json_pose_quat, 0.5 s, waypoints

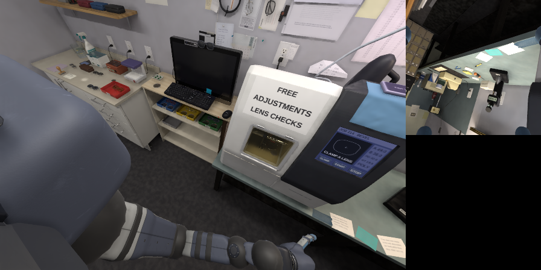R 478 206 184, 69 30 -66, -14 95 28, 150, tips 0 -86 147, 86 0 147, 0 86 147, -86 0 147. Base. Head 122 52. Camera 160 64 813, -33 53 -78, 85 53 0
{"arm": {"position": [0.478, 0.206, 0.184], "rotation": [0.384, -0.011, 0.910, 0.158], "gripper": 0.150, "thumb": [0.000, -0.086, 0.147], "index": [0.086, 0.000, 0.147], "middle": [0.000, 0.086, 0.147], "ring": [-0.086, 0.000, 0.147]}, "base": [0.000, 0.000, 0.000], "head": [2.127, 0.902]}

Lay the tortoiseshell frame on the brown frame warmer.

{"base": [-0.041, 0.011, -0.002], "head": [2.125, 0.902]}
